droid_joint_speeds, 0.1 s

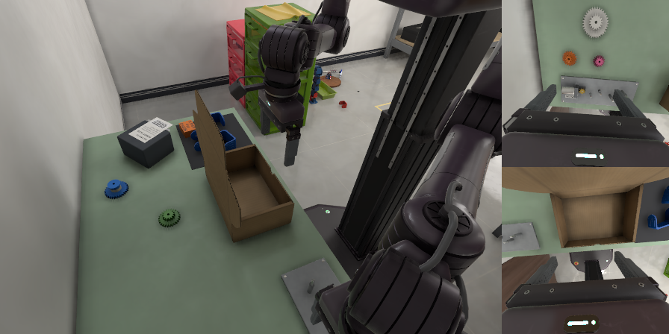R joints 4 -3 -41 101 1 -106 41, 373 37 1005, 0 0 -100, 0 -100 0, 110. L joints 10 5 28 85 -2 -96 -26, 463 429 951, 0 0 -100, 0 -100 0, 110. Torso joints 931. Base. Camera 612 465 1396, -28 -67 -69, -93 38 0

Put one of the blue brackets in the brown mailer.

[-0.39, 1.04, -0.25, 0.80, -0.05, 0.87, 0.20, 0.20, -1.23, -0.21, -0.58, 1.50, 0.15, 0.79, 0.40, 0.36, -0.001, 0.000, 0.000, 0.00]
